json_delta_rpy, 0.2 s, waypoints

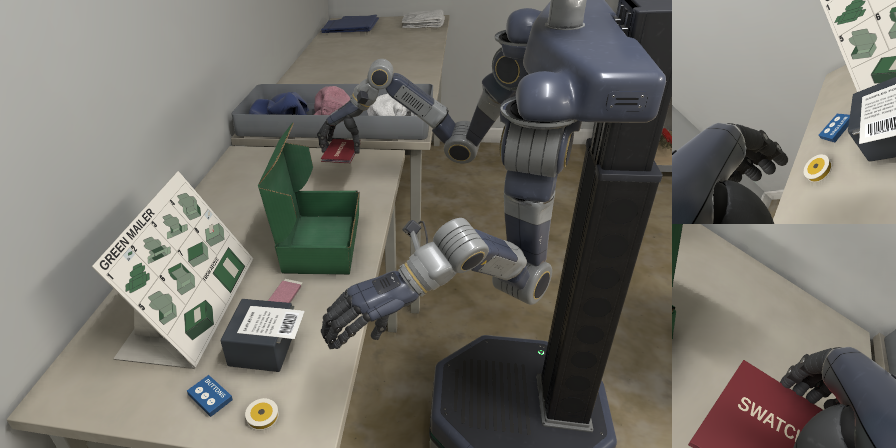R 542 -262 128, 1 13 -99, 100 -3 1, 80, tips 16 -1 124, 21 93 125, 4 94 125, -12 94 122, -27 89 109. L 369 452 139, 35 15 -92, -80 -46 -38, 76, tips 15 -1 124, 21 -92 125, 4 -92 125, -13 -93 122, -28 -94 107. Base. Camera 205 1098 812, 22 -80 -56, -97 -21 -8

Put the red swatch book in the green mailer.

{"right": {"position": {"x": -32.6, "y": 38.3, "z": 1.4}, "rotation": {"roll": -0.2, "pitch": 0.5, "yaw": 4.5}, "grip": 0.68, "thumb": {"thumb_x": -0.5, "thumb_y": 23.9, "thumb_z": 0.0}, "index": {"index_x": -0.1, "index_y": -12.4, "index_z": 0.8}, "middle": {"middle_x": 0.1, "middle_y": -8.3, "middle_z": -0.2}, "ring": {"ring_x": 0.4, "ring_y": -3.2, "ring_z": 0.2}, "little": {"little_x": -0.2, "little_y": 0.6, "little_z": -0.2}}, "left": {"position": {"x": 49.5, "y": 10.8, "z": -5.9}, "rotation": {"roll": -2.1, "pitch": 2.9, "yaw": 5.5}, "thumb": {"thumb_x": 0.1, "thumb_y": -0.3, "thumb_z": 0.0}, "index": {"index_x": 0.0, "index_y": -0.4, "index_z": 0.0}, "middle": {"middle_x": 0.0, "middle_y": -0.2, "middle_z": 0.0}, "ring": {"ring_x": 0.0, "ring_y": -0.2, "ring_z": 0.0}, "little": {"little_x": 0.0, "little_y": 0.4, "little_z": -0.1}}, "base": {"forward": 0.2, "left": -0.1, "turn_left": 0.0}}
